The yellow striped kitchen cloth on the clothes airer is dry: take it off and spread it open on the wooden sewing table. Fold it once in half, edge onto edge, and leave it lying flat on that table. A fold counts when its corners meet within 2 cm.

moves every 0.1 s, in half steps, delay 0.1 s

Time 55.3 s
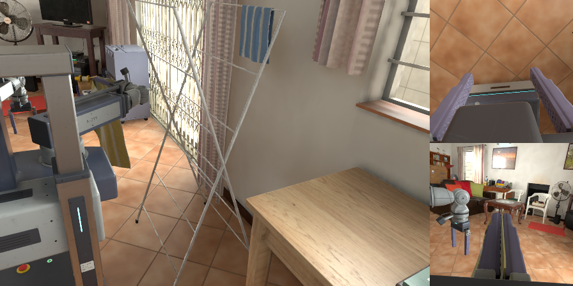C525 R375591603411488543544499590002e420599553 L285661602500600500588500547080e289599577

hold
hold
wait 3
R488500520498506500500
R478502543496514499500
R465504571496524499500
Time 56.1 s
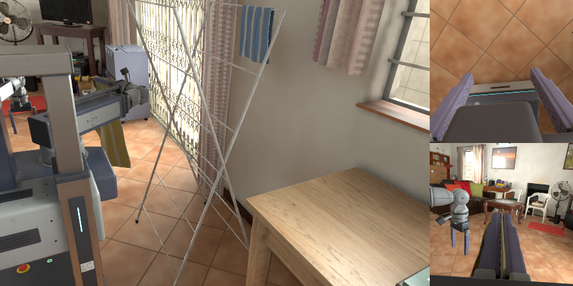C525 R374591605412488545546500589002e417599555 L285661602500600500588500547080e289599577

R459506586496532497500
R458510592496536497500
R462510587494538497500
R470512580494538497500
R475512575495540495500
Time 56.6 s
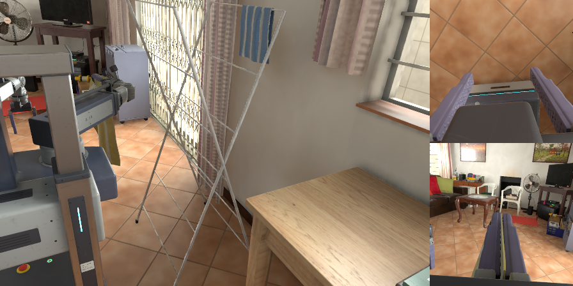C525 R365594626427492567567502574002e403599560 L285661602500600500588500547080e289599577

R484512570495540495500
R491510561497540495500
R501510553497542495500
R510510548496544497500
R521508540496544497500
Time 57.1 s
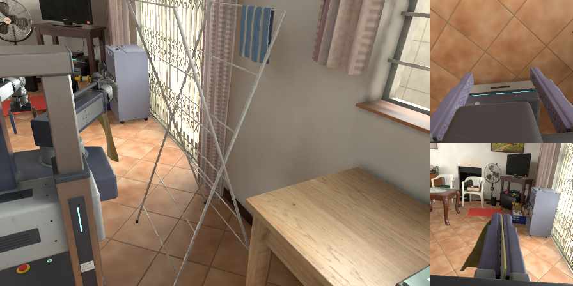C525 R362597642453496588588501547002e389599562 L285661602500600500588500547080e289599577

R531508534496546497500
R535506522496544497500
R540504515496542499500
R566504507498548500500
R593502500498558498500
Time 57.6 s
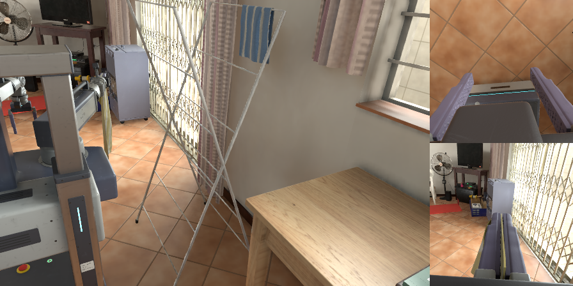C525 R370599649487500599599501513002e379599562 L285661602500600500588500547080e289599577

R610498489500562498500
R610496477500562498500
R614494463500562498500
R616494451501562496500
R620492440501562496500
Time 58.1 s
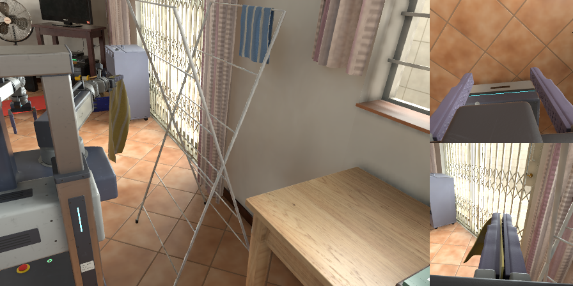C525 R397599644537500593593499463002e376599561 L285661602500600500588500547080e289599577

R620492428501562496500
R618490417503564496500
R612490408503564496500
R603490400503562496500
R596490395503560496500
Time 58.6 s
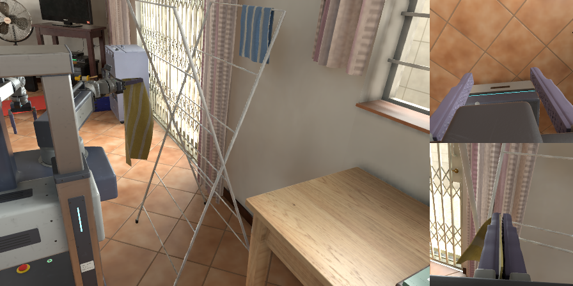C525 R425597625578497562562498422002e379599561 L285661602500600500588500547080e289599577

R590488390503560496500
R585490387501560496500
R580490382501558496500
R576490379503558496500
R570490378503556496500
